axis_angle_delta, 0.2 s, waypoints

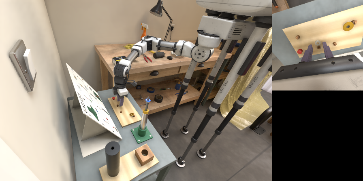R 719 -27 45, 0 0 -100, -14 99 0, 35. Camera 860 576 593, -30 -75 -59, -95 31 9

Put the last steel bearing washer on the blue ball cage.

position: -0.1 0.1 -1.7
